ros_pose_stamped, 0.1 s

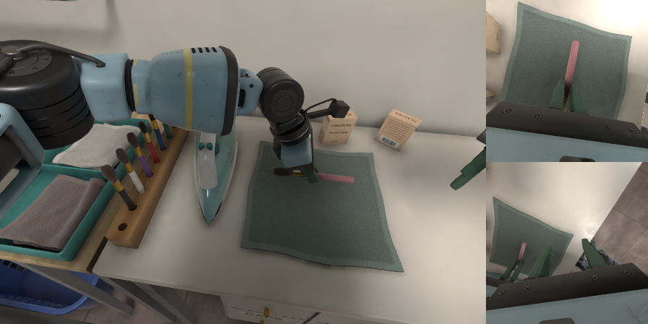R 420 -285 1011, 0 0 -100, -79 -62 0, 56. L 533 -87 886, 0 -47 -88, -100 0 0, 11. Base. Head 9 49. Camera 201 12 1279, 65 10 -75, 15 -99 0
right_pose: {position: {x: 0.4200, y: -0.2852, z: 1.0112}, orientation: {x: -0.900, y: 0.436, z: 0.000, w: 0.001}}
right_gripper: {position: 0.0562}
left_pose: {position: {x: 0.5326, y: -0.0873, z: 0.8856}, orientation: {x: 0.685, y: -0.688, z: 0.170, w: 0.169}}
left_gripper: {position: 0.0111}
base: {forward: 0.0000, left: 0.0000, turn_left: 0.000}
head: {pan: 0.152, tilt: 0.849}

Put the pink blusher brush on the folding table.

right_pose: {position: {x: 0.4202, y: -0.2853, z: 1.0111}, orientation: {x: -0.900, y: 0.436, z: 0.000, w: 0.001}}
left_pose: {position: {x: 0.5326, y: -0.0873, z: 0.8775}, orientation: {x: 0.685, y: -0.688, z: 0.170, w: 0.170}}
left_gripper: {position: 0.0068}
head: {pan: 0.154, tilt: 0.849}
